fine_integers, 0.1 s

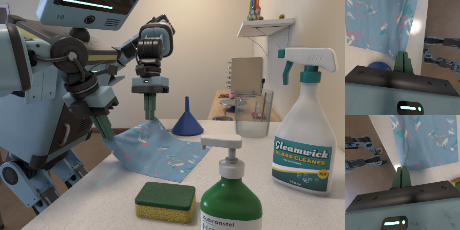R 358 -300 81, 14 36 -92, 97 -23 6, 2. L 405 -111 80, 0 -22 -98, -97 24 -6, 1. Camera 647 -806 261, -23 94 -24, 97 23 -3
35820,-29984,8118,-22628,-18154,-5047,183,40535,-11080,7976,18432,-23639,2641,146

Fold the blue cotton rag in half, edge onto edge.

35828,-30008,8102,-22629,-18153,-5037,326,40547,-11080,7956,18437,-23651,2611,0
